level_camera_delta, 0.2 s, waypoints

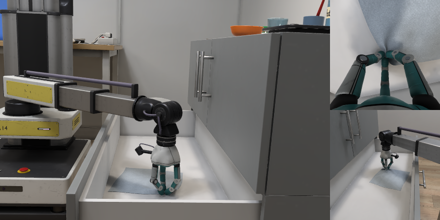R 14 442 990, 0 100 0, 78 0 63, 4, tips 0 -8 147, 9 6 146, -9 5 146. Camera 765, 1 19 98, 100 -4 0

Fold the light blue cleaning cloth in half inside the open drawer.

R500500500500500500496t500506499i496497500m503499500
